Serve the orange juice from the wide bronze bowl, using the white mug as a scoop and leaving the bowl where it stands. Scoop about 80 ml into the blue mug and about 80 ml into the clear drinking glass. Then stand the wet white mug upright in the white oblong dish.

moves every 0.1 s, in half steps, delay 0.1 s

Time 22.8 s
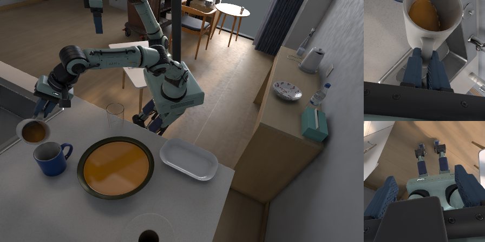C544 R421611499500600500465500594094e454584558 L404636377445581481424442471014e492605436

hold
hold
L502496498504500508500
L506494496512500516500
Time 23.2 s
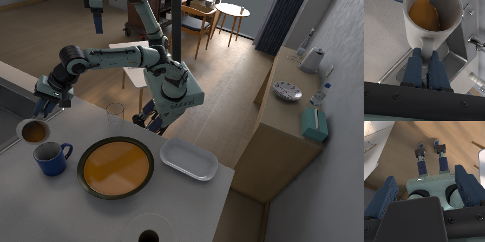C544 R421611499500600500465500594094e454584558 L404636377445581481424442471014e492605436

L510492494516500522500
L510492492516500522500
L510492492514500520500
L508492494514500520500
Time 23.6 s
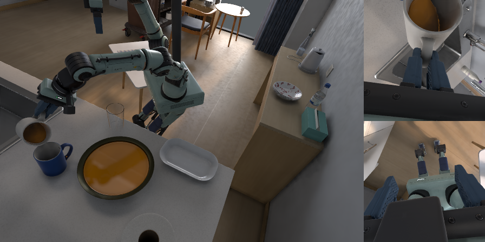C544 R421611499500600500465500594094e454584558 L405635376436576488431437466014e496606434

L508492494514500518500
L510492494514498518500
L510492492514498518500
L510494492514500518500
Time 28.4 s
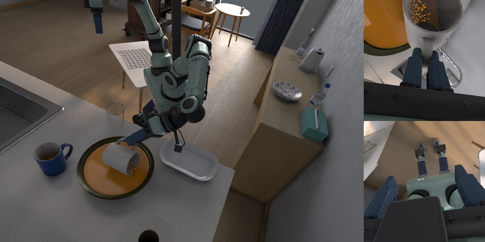C544 R421611499500600500465500594094e454584558 L479642362420558482463430439014e531593445

L498540500498500500500
L498534502498500498500
L498526502498498496500
L498518502498500494500
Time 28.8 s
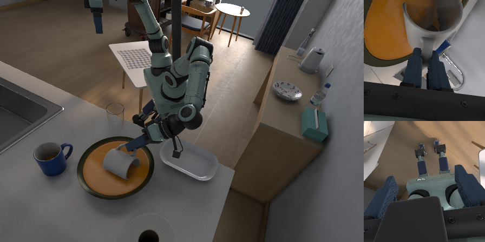C544 R421611499500600500465500594094e454584558 L479649361420558482463430439014e532594444

L496510502496500494500
L492506504496500492500
L490500504494500488500
L488496504492500484500
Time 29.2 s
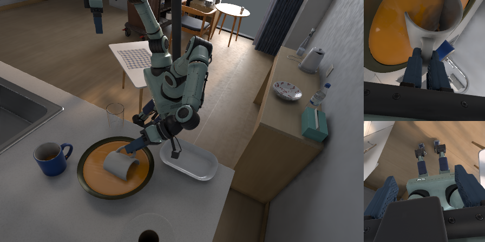C544 R421611499500600500465500594094e454584558 L478652362423560481460430440014e531593444

L488490506492500484500
L488484506492500486500
L490478504494500488500
L494474504
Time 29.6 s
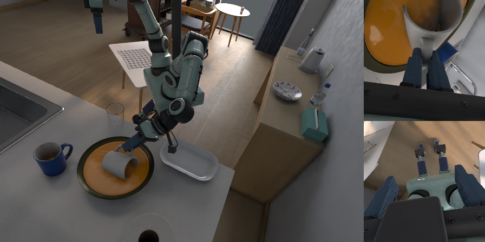C544 R421611499500600500465500594094e454584558 L476651363429567478454432443014e527590447

L496472502498500496500
L498472500
L500476498498500500500
L500480500
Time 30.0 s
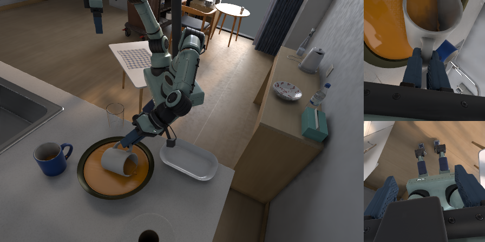C544 R421611499500600500465500594094e454584558 L475647363432570477451433444014e524588449

L500486500
L500488500
L500490500
L500490500498500500500
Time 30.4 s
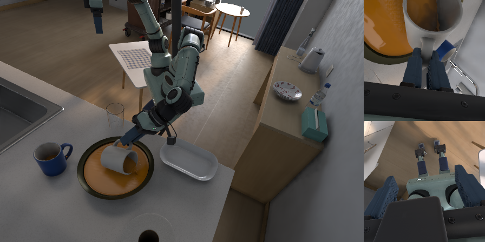C544 R421611499500600500465500594094e454584558 L475644363432569477451433444014e523588450

L500486500494500492500
L500482500490500484500
L500478500486500476500
L502476498486500474500
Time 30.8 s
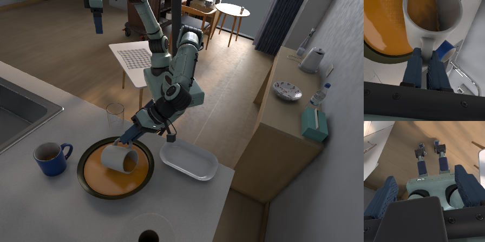C544 R421611499500600500465500594094e454584558 L475642363435572475448434446014e521587452

L502476498488500474500
L502480498490500480500
L500484500492500488500
L500488500
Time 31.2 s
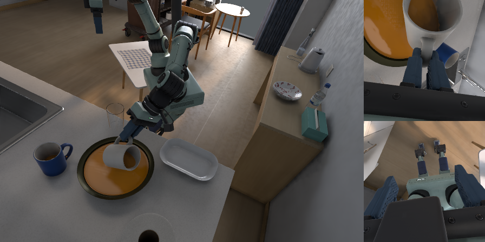C544 R421611499500600500465500594094e454584558 L475639363447579469438439450014e517585455

L500492500498500498500
hold
L500496500
L500494500
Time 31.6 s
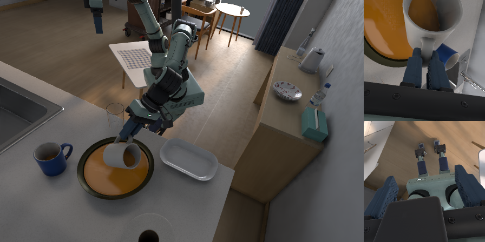C544 R421611499500600500465500594094e454584558 L475637363449580468436440451014e516584456

hold
L500494500498500500500
L500494500
hold
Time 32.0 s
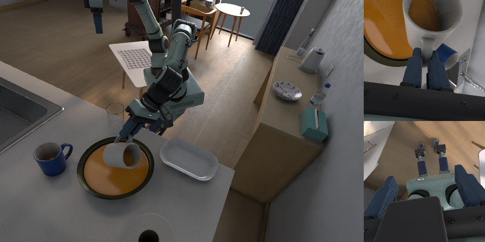C544 R421611499500600500465500594094e454584558 L475637363449580468436440451014e516584456

L500494500
hold
L500494498
hold
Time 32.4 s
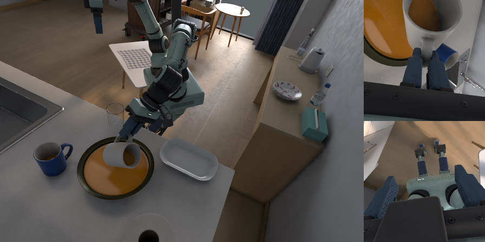C544 R421611499500600500465500594094e454584558 L475636363450580468436440452014e515584456

L500494500
L500494500
hold
L500494500
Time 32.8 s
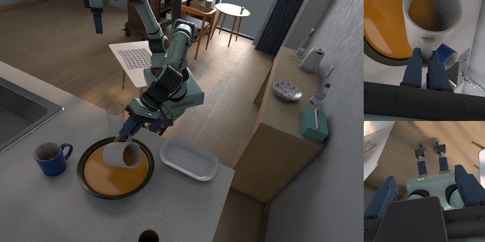C544 R421611499500600500465500594094e454584558 L475636363450580468436440452014e515584456

L500496500
hold
hold
hold
